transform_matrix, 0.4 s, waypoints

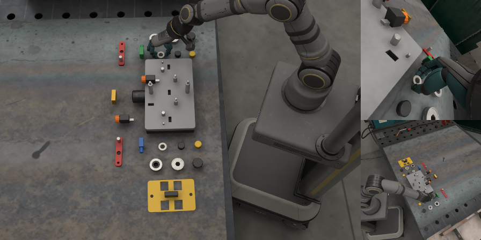R 558 25 16, 0 0 -100, 92 39 0, 22, tips 13 21 104, 20 56 105, 5 57 105. Base. Camera 216 764 1215, 14 -40 -91, -93 -36 1
matrix: -0.389 0.921 -0.004 0.558 0.921 0.389 0.004 0.025 0.005 -0.003 -1.000 0.016; gripper: 0.022; thumb: 0.013 0.021 0.104; index: 0.020 0.056 0.105; middle: 0.005 0.057 0.105
base: 0.000 0.000 0.000

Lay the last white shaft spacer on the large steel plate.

matrix: -0.392 0.920 -0.007 0.557 0.920 0.392 0.002 0.039 0.004 -0.006 -1.000 0.054; gripper: 0.054; thumb: 0.012 0.005 0.104; index: 0.020 0.073 0.105; middle: 0.005 0.072 0.105
